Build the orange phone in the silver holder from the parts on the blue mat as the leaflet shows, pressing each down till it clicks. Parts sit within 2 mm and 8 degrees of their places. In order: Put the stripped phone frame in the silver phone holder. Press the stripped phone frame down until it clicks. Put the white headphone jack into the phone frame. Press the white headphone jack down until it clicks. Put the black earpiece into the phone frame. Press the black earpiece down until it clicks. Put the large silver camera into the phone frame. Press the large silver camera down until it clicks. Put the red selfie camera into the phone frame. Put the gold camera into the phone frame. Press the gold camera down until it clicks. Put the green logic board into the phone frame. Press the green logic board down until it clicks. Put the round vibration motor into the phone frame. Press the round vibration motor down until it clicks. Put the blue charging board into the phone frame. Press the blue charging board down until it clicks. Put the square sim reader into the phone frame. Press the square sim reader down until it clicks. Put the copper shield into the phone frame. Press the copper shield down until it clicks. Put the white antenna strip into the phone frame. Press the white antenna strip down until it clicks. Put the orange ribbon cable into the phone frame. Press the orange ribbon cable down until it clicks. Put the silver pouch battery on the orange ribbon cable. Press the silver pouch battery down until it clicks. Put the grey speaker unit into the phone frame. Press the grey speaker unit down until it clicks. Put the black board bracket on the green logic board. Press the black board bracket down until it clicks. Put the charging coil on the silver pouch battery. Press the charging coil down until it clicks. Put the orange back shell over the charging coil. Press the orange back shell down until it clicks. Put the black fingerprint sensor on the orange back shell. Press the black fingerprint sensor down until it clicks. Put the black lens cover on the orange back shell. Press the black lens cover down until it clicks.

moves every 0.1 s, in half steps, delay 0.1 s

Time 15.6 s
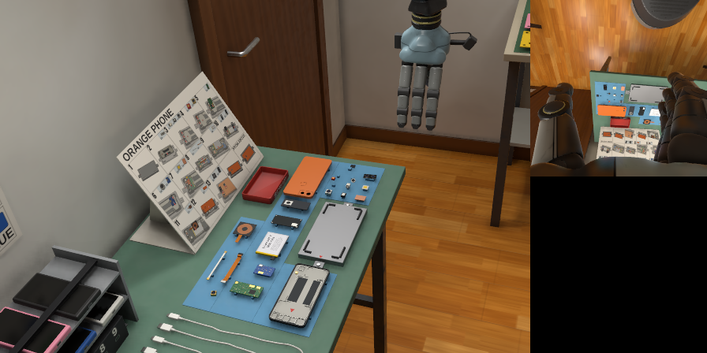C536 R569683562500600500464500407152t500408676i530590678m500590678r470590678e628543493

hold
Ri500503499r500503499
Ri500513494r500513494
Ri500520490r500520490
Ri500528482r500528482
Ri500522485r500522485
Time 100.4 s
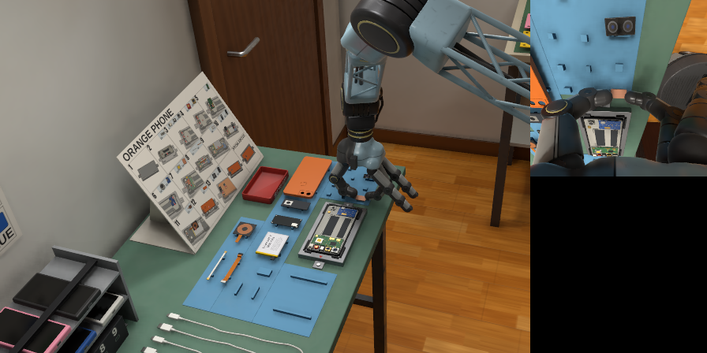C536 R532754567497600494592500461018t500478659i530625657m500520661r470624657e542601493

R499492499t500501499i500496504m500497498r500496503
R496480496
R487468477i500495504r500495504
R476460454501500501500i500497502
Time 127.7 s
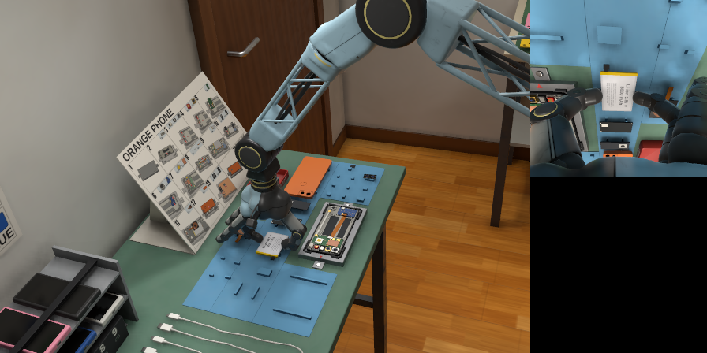C536 R475754531498600501408498539047t500462660i530621660m500532661r470625657e544598493

Ri500499500r500494505
Rt500503498i500498502m500497498r500493506
Ri500498502r500493506
R500498500i500499500r500493506
R500492500m500496499
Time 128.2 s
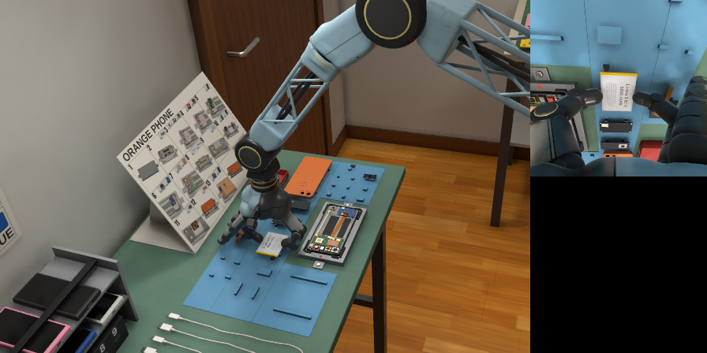C536 R475754531498600500408498539046t500463659i530618663m500532660r470618663e544598493

R511480503i500499500r500498502
R531466507i500494504r500501499
R563460515
R595470524
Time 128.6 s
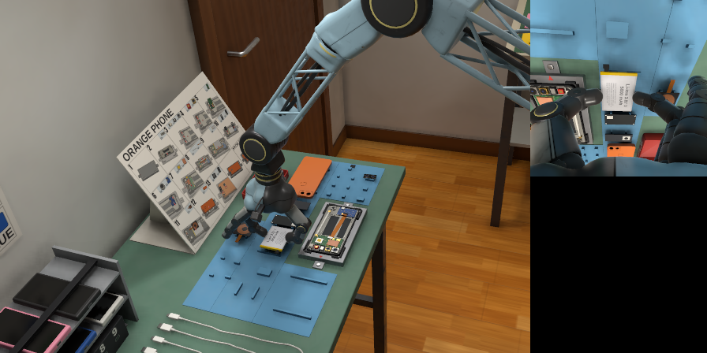C536 R480749532498600501408498539046t500463659i530614665m500532660r470614666e546594493

R615486530
R621500530500500497500
R607510524
R580518516
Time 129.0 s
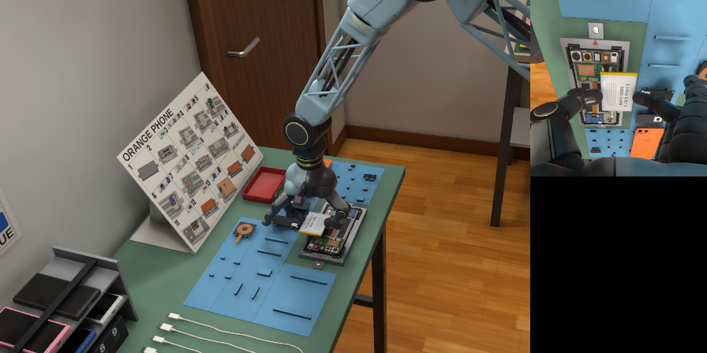C536 R504746538499600501408498539046t500463659i530611668m500532660r470613667e558583498

R549520509
R524516505
R507510502499500499500
R504506499
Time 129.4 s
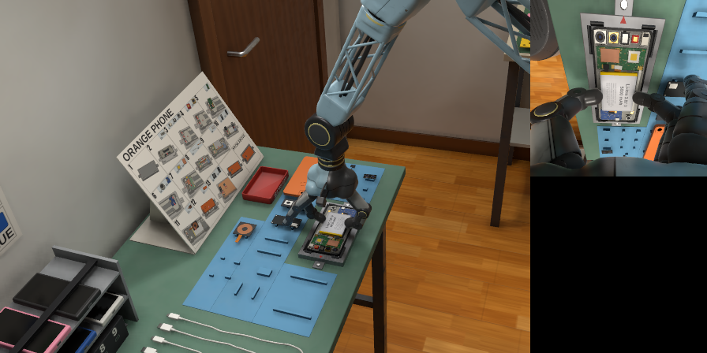C536 R513750540499600501408499539046t500463659i530611668m500532660r470613667e563582502

R503504500
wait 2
Rt500502500m500497499r500503498
Rt500501500m500499500r500501499
Rt500500501m500501500r500500501
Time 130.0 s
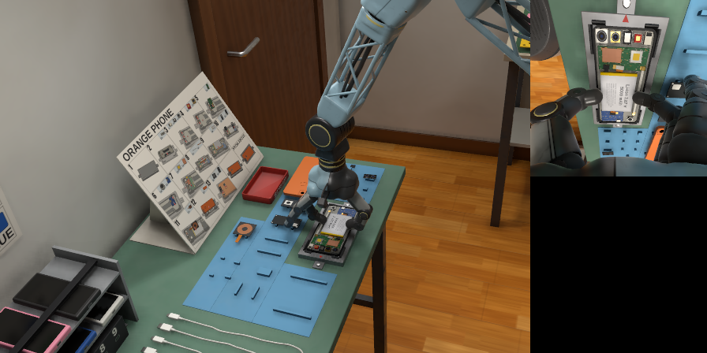C536 R514751539499600500408499539046t500463659i530611668m500532660r470613667e563583503

Rt500499501r500499501
Rt500498502m500502500
Rt500498503
R500498500
R501492499501500504500
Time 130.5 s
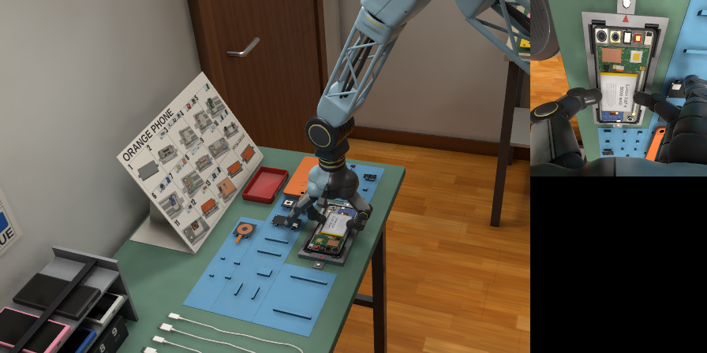C536 R514751539499600500408499539049t500461661i530611668m500534660r470613667e562583503

R500484500504500507500
R487486507504500507500t500501499i500505497m500502502r500504497
R468492513504500507500t500502498i500509494r500508494
R460500518502500509500i500510492
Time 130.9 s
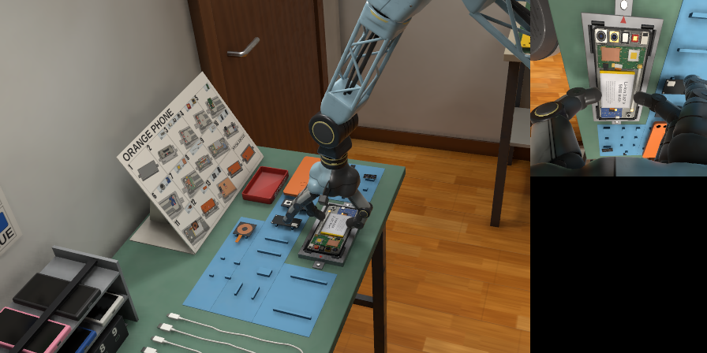C536 R513748540495600502408495539051t500460662i530612667m500534661r470613667e564581502

R463502516501500507500t500501498i500508493r500506495
R477508510501500504500r500505496
R491512502i500504497r500505496
R497508500i500502498r500504496
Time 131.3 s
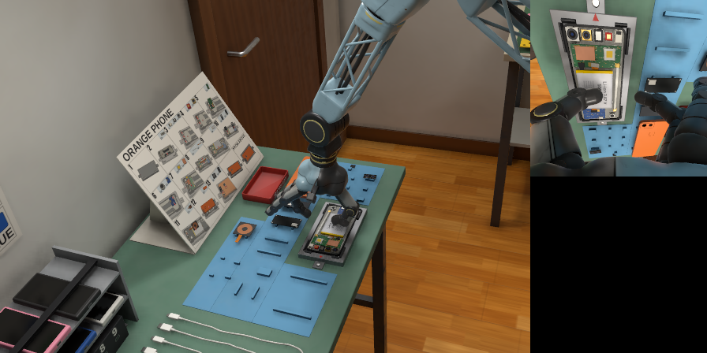C536 R505749543491600504408490539050t500462660i530622659m500536662r470620661e563583504

hold
Rt500500501r500503497
Ri500504496
R499502501t500502499i500505496m500498498r500504496
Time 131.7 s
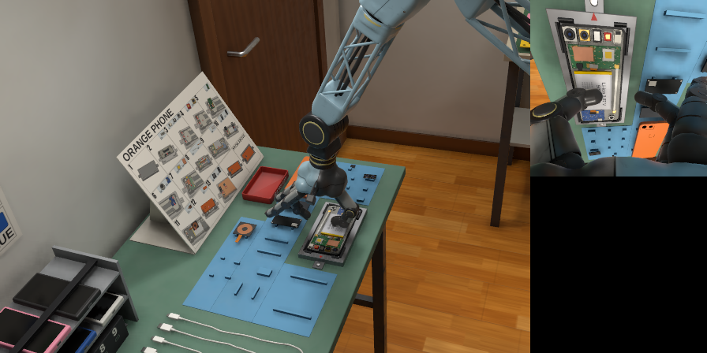C536 R505750543491600504408490539051t500462659i530620661m500536662r470621660e563584504

R497494503501504501500t500505499m500495498
R496486504501512501500t500509499m500491498r500503497
R492480512500528500500t500511499m500489499
R489480521500546500500t500500499i500499500m500499499r500503497
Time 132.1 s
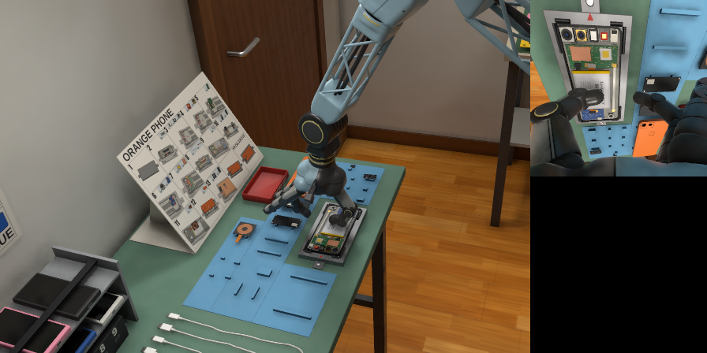C536 R505749544491599504409490541046t500464658i530624658m500533661r470621661e562583503

R483486529499560499500t500503500i500500499m500499500r500504496
R477490534499568499500t500503500i500501499m500498500
R474494537499570499500t500501500i500501500m500497499r500504496
R473496539500570497500i500497503m500496499r500502499
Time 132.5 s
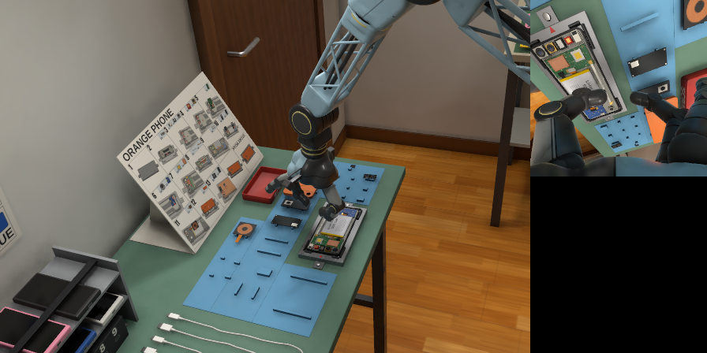C536 R501745550494600507436491576034t500470658i530624657m500528660r470620661e556584497

R473500539501572499500t500501500i500499501m500498500r500505495
R473502539500572500500t500501500m500499500r500505495
R477504537500570500500i500501499m500498500r500499500
R477508537500568500500t500502500i500504496m500499501r500502498
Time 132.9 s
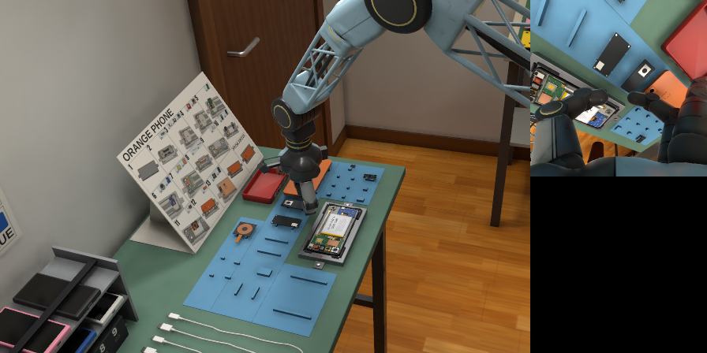C536 R496745557498600508478492597030t500471658i530621661m500524659r470622660e547592491

R479512530500560500500i500503497m500498500r500501500
R486516524500550500500t500502499i500501499m500498499r500497503
R492518515500532500500t500500499i500504496m500499500r500501499
R494520508501516501500t500501500m500501500
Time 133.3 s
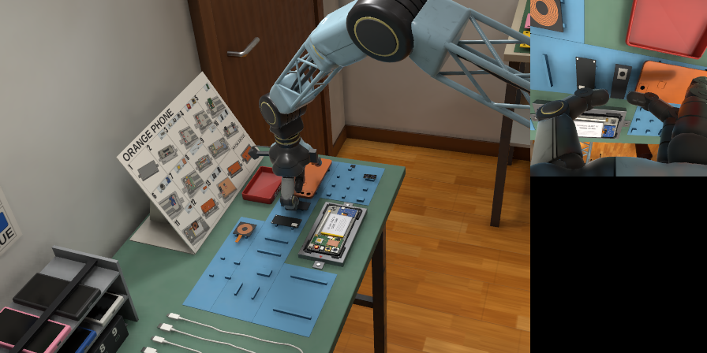C536 R491747565503600506531493595026t500473658i530620661m500523660r470624658e540602489

R497512503501506501500i500505496
Ri500503497
Ri500503497
Ri500505496
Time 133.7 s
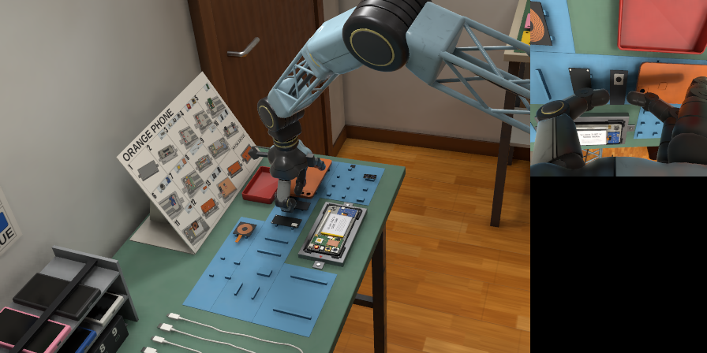C536 R491750566503600506538493592026t500474658i530620661m500523660r470624657e539605489

R501502501i500503497
R501508501
R499514501500502500500i500505496
R499514501i500503497
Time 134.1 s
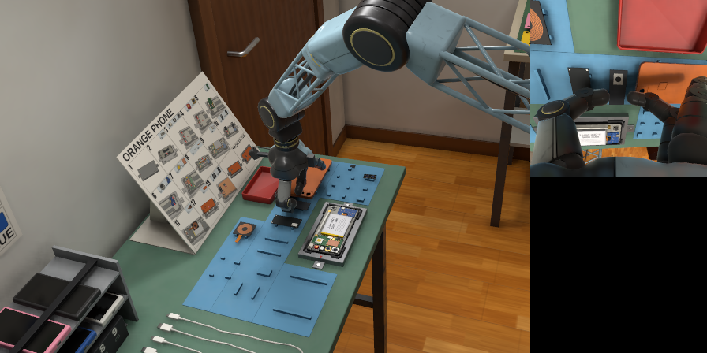C536 R491750566503600506538493592026t500474658i530619662m500523660r470624657e538606490

R500510500
R500506500i500505496
R499506499i500505496
R499506499
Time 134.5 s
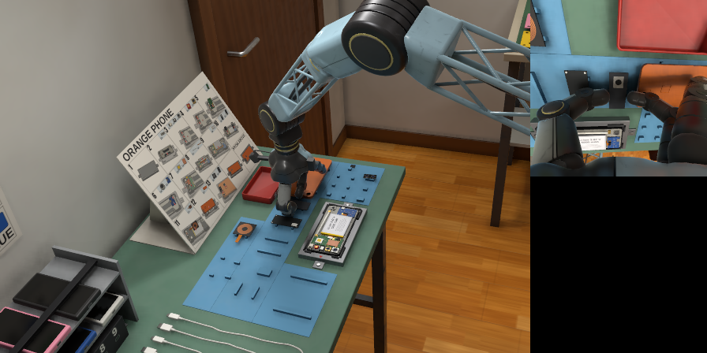C536 R491753566503600506539493592026t500474658i530618663m500523660r470624657e538608490

Ri500504496
hold
R500500500
hold
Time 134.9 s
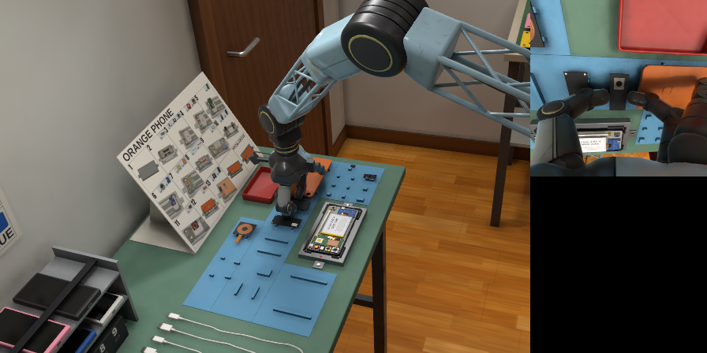C536 R490754566503600506539493592026t500474658i530623658m500523660r470624657e538608490

hold
Rt500504500m500497500
Rt500505500m500496500
Rm500496500
Rt500499500m500500501
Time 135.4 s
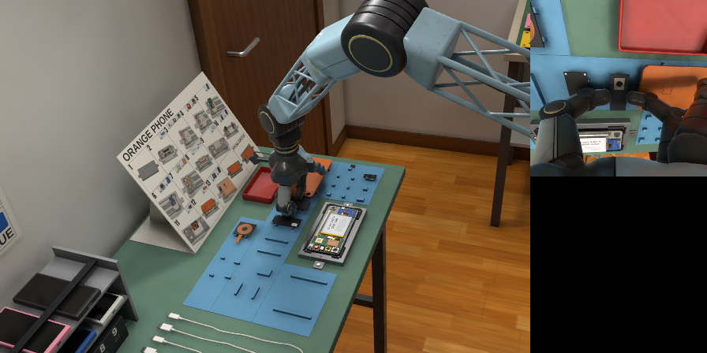C536 R490754566503600506539493592022t500476658i530624657m500522660r470624657e538608490

Rt500500499i500497503m500497499r500497503
Ri500494505r500496504
Rt500501499i500493506r500495505
Ri500493505r500492506
R500494500i500494504r500495504
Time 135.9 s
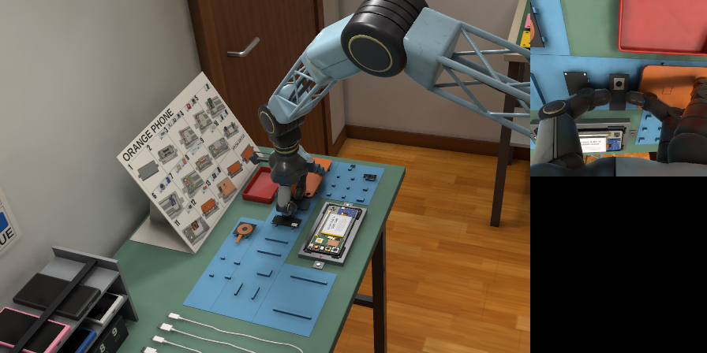C536 R490754566503600506539493592022t500476658i530620661m500521660r470622660e538608490

R503484500i500496503r500498502
R516474494i500498502r500497502
R533470486
R553474478497500500500r500499501
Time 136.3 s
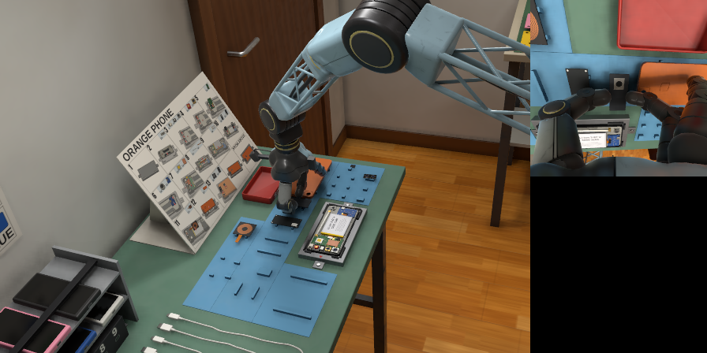C536 R492751566503600506539493592022t500476658i530614665m500521660r470617664e539605489

R566484471496500501500i500499501r500499501
R573492468496500501500
R574498465496500501500r500501499
R569502469494500500500
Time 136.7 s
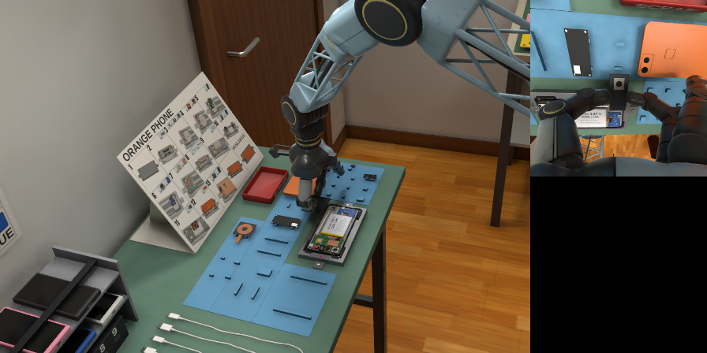C536 R505747560501600505539495592022t500476658i530614666m500521660r470614666e545593489

R559508475i500500499r500501499
R540512482497500500500
R522512491
R509510498i500501500r500498501
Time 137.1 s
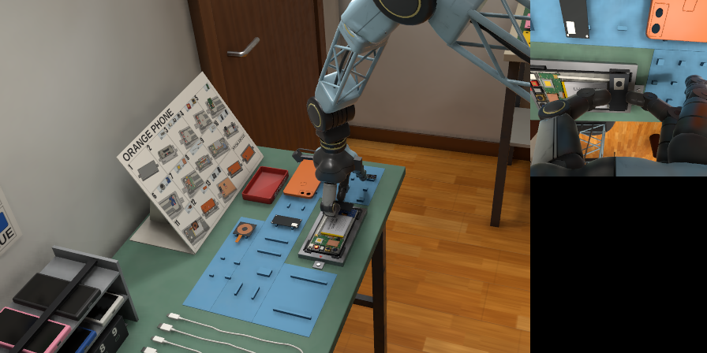C536 R518749554501600502539498592022t500476658i530613666m500521660r470615665e550587491

R503508497
hold
hold
hold
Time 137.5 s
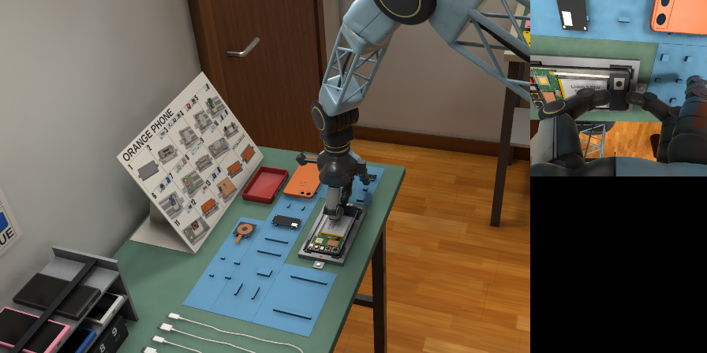C536 R519750553501600502539498592022t500476658i530614666m500521660r470613666e550588492

Rt500501500m500499500
Rt500501500m500500501
Rt500499500m500501500
hold
Rt500498500m500502500
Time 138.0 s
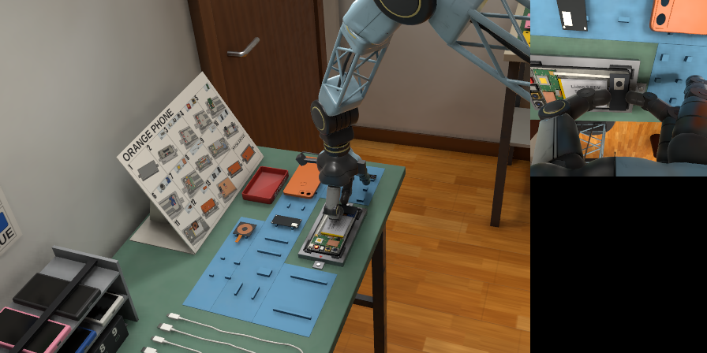C536 R519750554501600502539498592023t500476658i530614666m500522661r470613666e550588492

Rt500498500m500502500
Rt500499500i500505496m500502500r500506496
Ri500508493r500509494
R500496500i500509493r500509493
R500490500503500500500i500507494r500506495
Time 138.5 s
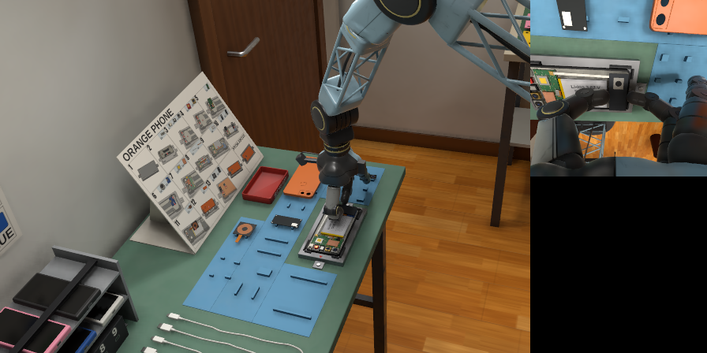C536 R519750554501600502539498592026t500474658i530617663m500524661r470618663e550588492

R508490512506500497500r500504497
R517498533507500496500r500505496
R517508539i500501499r500502498
R510512523r500501499
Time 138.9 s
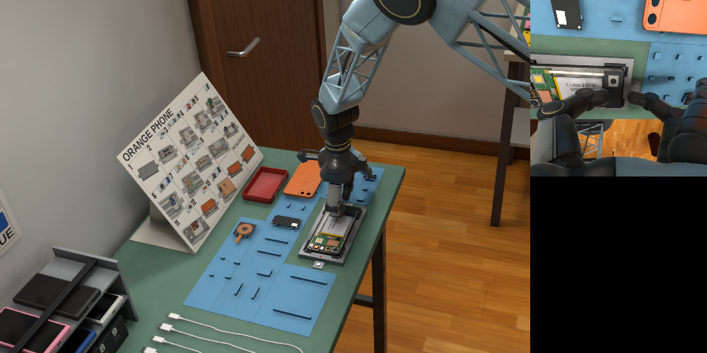C536 R520749557502600505539494592027t500474658i530624658m500524661r470623658e549587491

R503510503
hold
R500506500
hold
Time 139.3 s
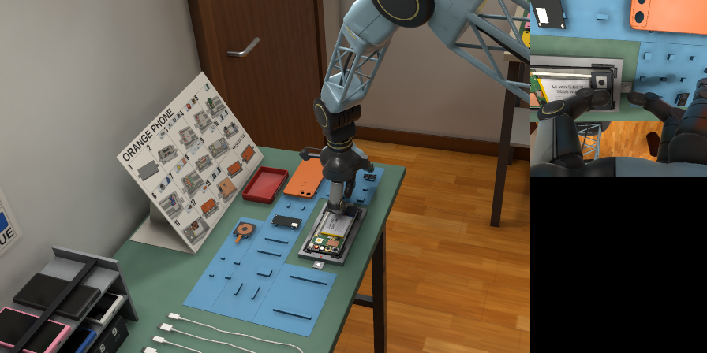C536 R522750560503600506539494592026t500475657i530624657m500524661r470625657e550589493

Rt500498502
R499498499t500496502m500502500
R494488500503502500500t500495502
R479478495503502503500t500495502
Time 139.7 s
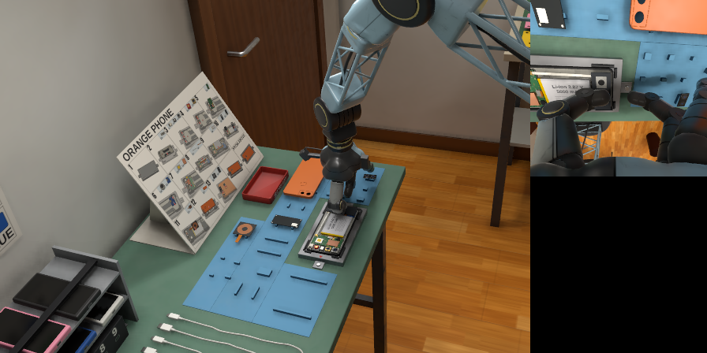C536 R522750560503600505539494592027t500474657i530624657m500524661r470625657e550589493

R458474487503502506500t500498500
R437478482504504507500t500500499
R419486480502504509500t500501499
R409494478504504510500
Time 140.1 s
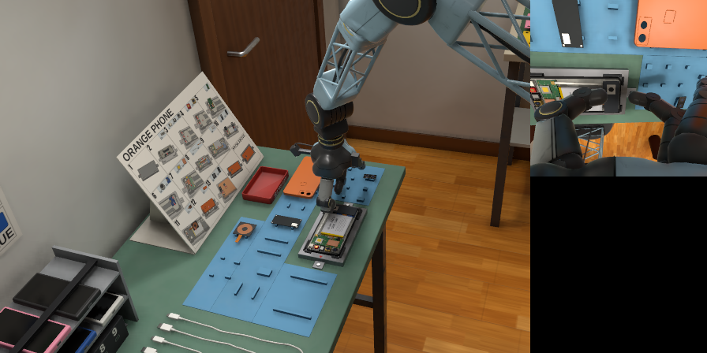C536 R513745558499600508541493591032t500470658i530624657m500526661r470625657e549587488

R407502479504504510500
R413508480504504510500
R428514484504504510500
R448518488502502509500
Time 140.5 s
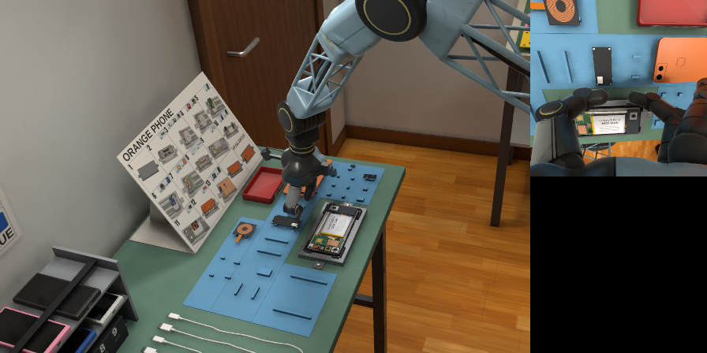C536 R493745553493599510544494589032t500471658i530624657m500526661r470625657e543591483

R469522493501502504500
R483518497
R493510498
R500502500500500503500
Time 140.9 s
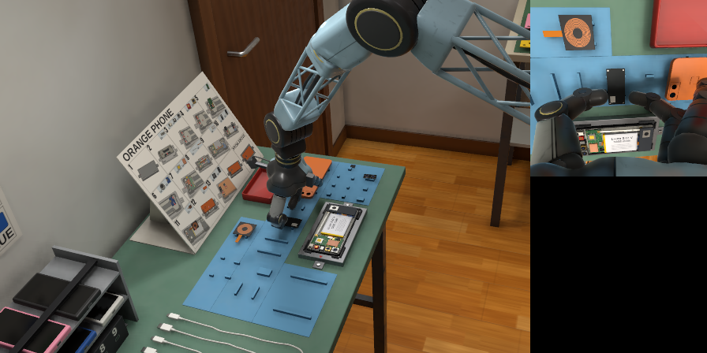C536 R485750551490599511546495589032t500471658i530624657m500526661r470625657e539595482

hold
hold
R501510499
R501518499
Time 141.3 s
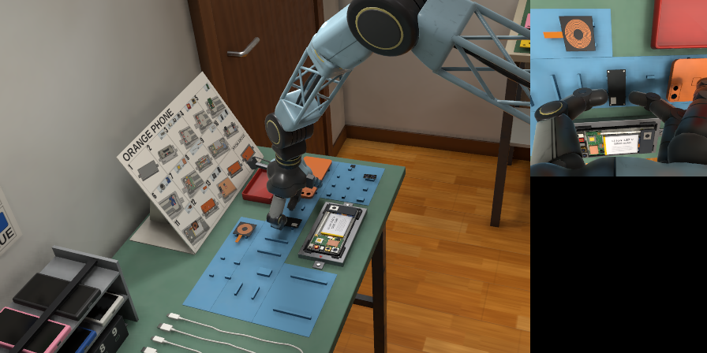C536 R485750551489599511546495589032t500471658i530624657m500526661r470625657e540595482

R501518501
R500512500
R501506499
R501504499
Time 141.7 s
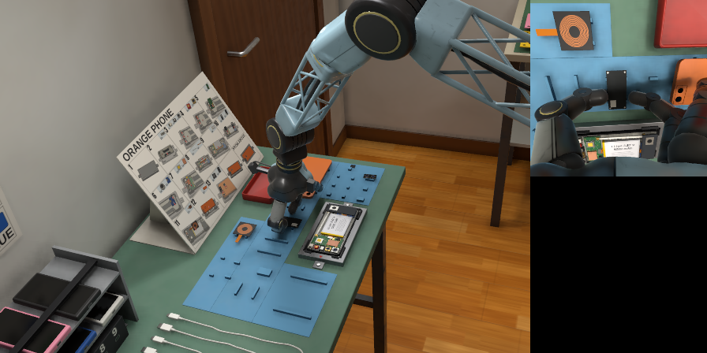C536 R485753551489599511546495589032t500471658i530624657m500526661r470625657e539597483

R500504500
R500504500
hold
hold
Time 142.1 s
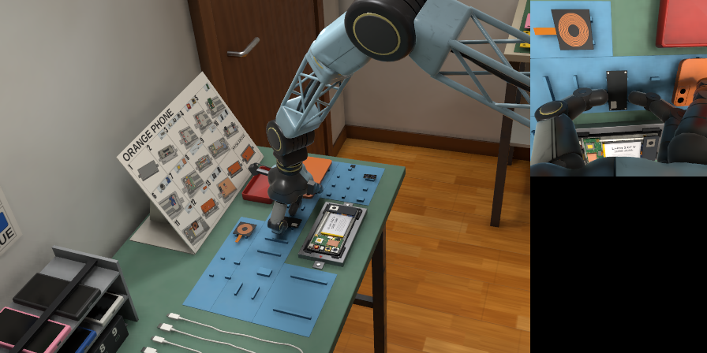C536 R485754551489599511546495589032t500471658i530624657m500526661r470625657e539598484

hold
R501502499
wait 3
Rt500504500m500496499
Rt500505500m500494499
hold
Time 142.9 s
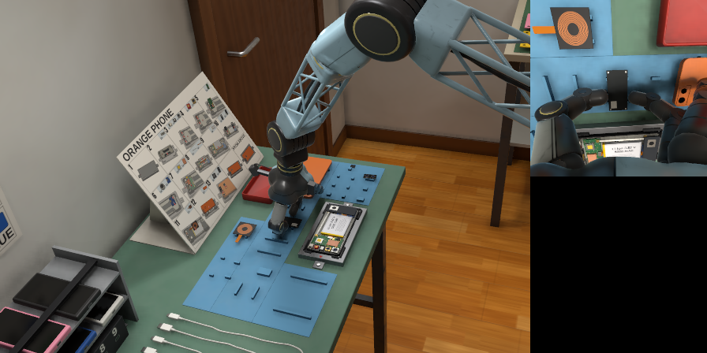C536 R485755551489599511546495589031t500471658i530624657m500526661r470625657e539598484

Rt500504500m500495500
Rt500500499i500499501m500498499r500499501
Ri500496504r500497503
R501498499i500494505r500496503
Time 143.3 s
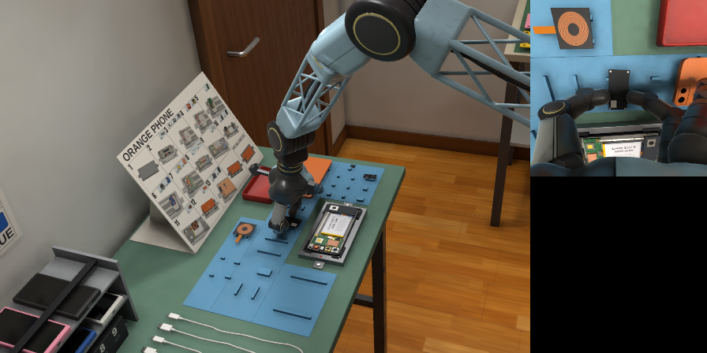C536 R485754551488599511546495589025t500474658i530624657m500523661r470625657e539598484

R503488497r500496503
R512478489
R527470473501498499500t500502500i500497502m500498499r500496503
R543472455501496499500
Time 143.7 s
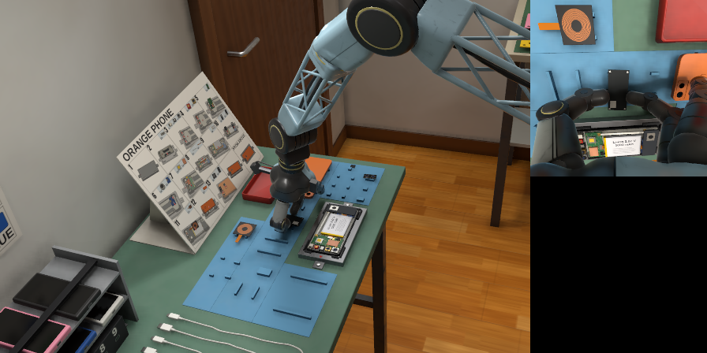C536 R487751549488599511546495589025t500473658i530618662m500522660r470620661e540595483

R558480441501494499500
R563490436501494499500
R562496435501496499500
R553502440501496499500
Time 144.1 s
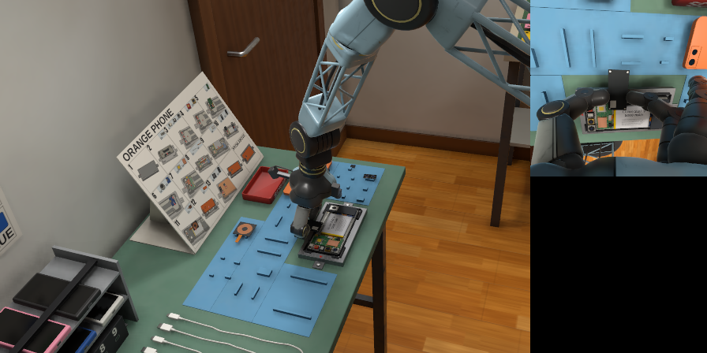C536 R500748537488599513542493591025t500474658i530616664m500522660r470617663e545584478

R544508451501496499500
R532510467
R518510484
R506508492499500499500
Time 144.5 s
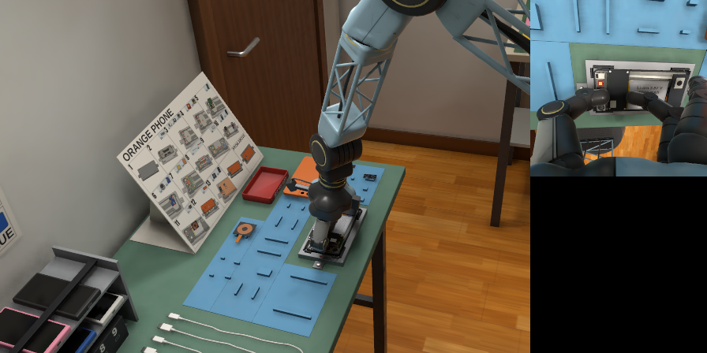C536 R508749528488598514540492591025t500474658i530616664m500522660r470617663e549578477

R504506496
hold
hold
hold
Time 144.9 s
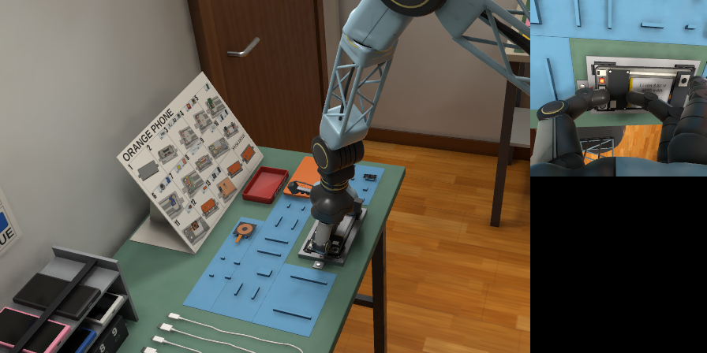C536 R509750527489598513540492591025t500474658i530616664m500522660r470617663e549578477

Rt500501499r500499501
Rt500501500m500499500
Rt500499500m500501500r500501500
Rr500500499
Rt500498500m500502500
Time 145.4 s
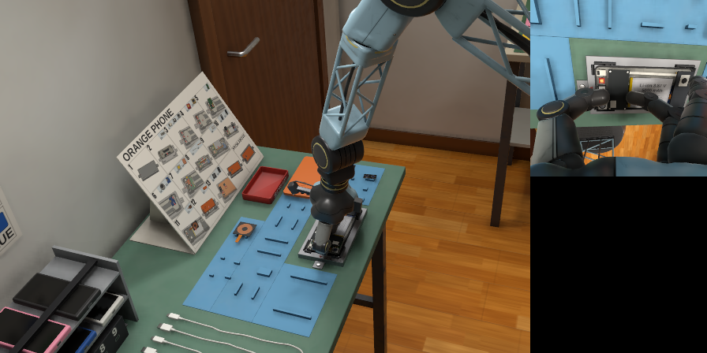C536 R509750527489599513540492591025t500474658i530616664m500522660r470617663e549578477

Rt500498500m500502500
Rt500497500m500502500
Rr500501500
hold
R499496499497500497500
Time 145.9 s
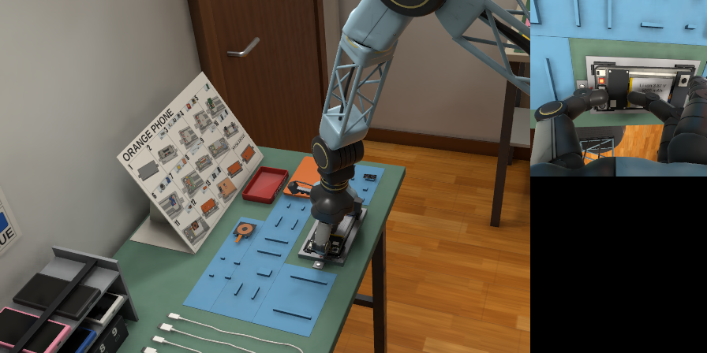C536 R509750527489598513540492591030t500471658i530616664m500525660r470617663e549578477

R498492504497500494500
R505494528495500491500t500500501i500503498m500501500r500503498
R511498550493498490500t500501500i500506496r500505496
R510506540i500506495r500506495
